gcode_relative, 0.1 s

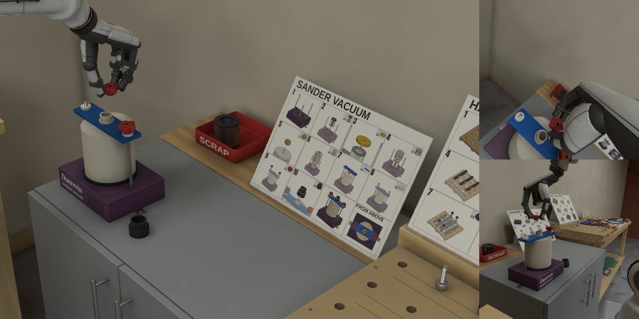R 518 -177 294, -1 -1 -100, 100 -4 -1, 32, tips 22 39 177, 33 91 178, 9 92 178, -14 60 80, -31 60 72. Base. Camera -686 -1413 1114, 70 50 -51, 59 -81 1

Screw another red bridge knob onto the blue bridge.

G91 G1 X0.0 Y22.9 Z-5.0 A-0.1 B0.0 C1.8 S17.3
